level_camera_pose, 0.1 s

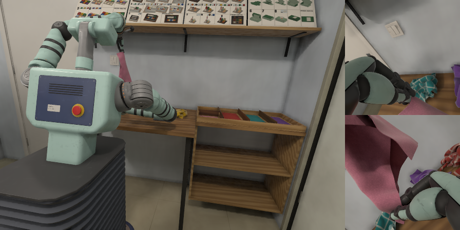R -362 222 1180, -78 -5 63, 63 -1 78, 0, tips 12 34 106, 19 42 105, 4 42 107. L -335 -83 1187, 18 95 24, 56 11 -82, 0, tips 12 -38 105, 19 -40 105, 4 -39 105. Base. Camera 1158, 2 27 96, 100 -6 0
R410556545422495563563499578000t500500500i500500500m500500500 L416479547518595524556511418000t500500500i500500500m500500500 B500500500

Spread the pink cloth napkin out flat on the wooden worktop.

R412555544413497550550498587000t503527489i497484493m500491495 L414480547517596523553511416000t503481492i497513494m500505498
